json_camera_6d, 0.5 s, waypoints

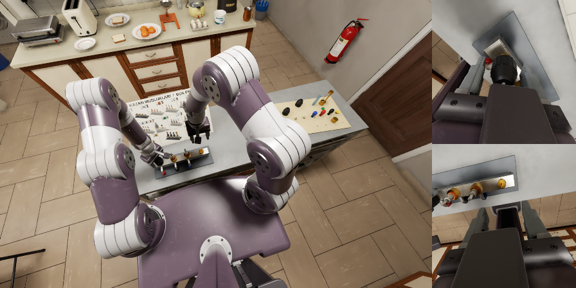R -76 -29 756, 0 47 89, 96 -25 13, 60. L -303 90 843, 0 46 89, 48 -78 41, 63. Base. Camera 1714, 0 -46 -89
{"right": {"position": [-0.076, -0.029, 0.756], "rotation": [-0.279, -0.850, 0.447, 0.960, -0.247, 0.130], "gripper": 0.060}, "left": {"position": [-0.303, 0.090, 0.843], "rotation": [-0.878, -0.423, 0.223, 0.478, -0.778, 0.408], "gripper": 0.063}, "base": [0.000, 0.000, 0.000]}

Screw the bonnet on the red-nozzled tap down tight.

{"right": {"position": [-0.075, -0.029, 0.756], "rotation": [-0.279, -0.850, 0.447, 0.960, -0.247, 0.130], "gripper": 0.060}, "left": {"position": [-0.302, 0.090, 0.843], "rotation": [-0.998, 0.050, -0.023, -0.055, -0.884, 0.464], "gripper": 0.063}, "base": [0.000, 0.000, 0.000]}
